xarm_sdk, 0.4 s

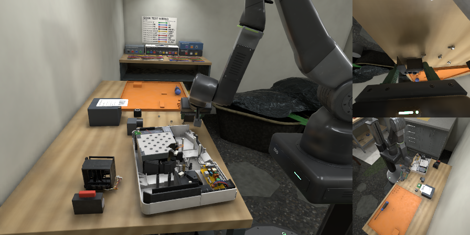R 442 -266 30, 2 -68 -74, 100 3 0, 63. Camera 566 523 379, -7 -91 -41, -100 6 5
arm.set_servo_cartesian([442.4, -266.5, 30.2, 179.8, 42.6, 91.3])
arm.set_gripper_position(490)

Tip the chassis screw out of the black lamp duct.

arm.set_servo_cartesian([440.9, -264.9, 27.7, 179.8, 42.6, 91.3])
arm.set_gripper_position(453)
